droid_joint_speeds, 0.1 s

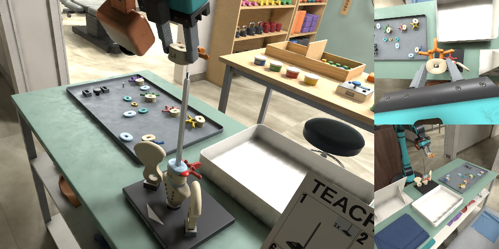R joints 9 -8 93 12 75 155, 640 -53 1123, 37 13 -92, 25 -97 -4, 47. Camera 337 -446 1268, 56 65 -52, 79 -60 10

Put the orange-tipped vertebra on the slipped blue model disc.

[0.18, -0.04, 0.01, 0.00, 0.05, -0.03, 0.66]
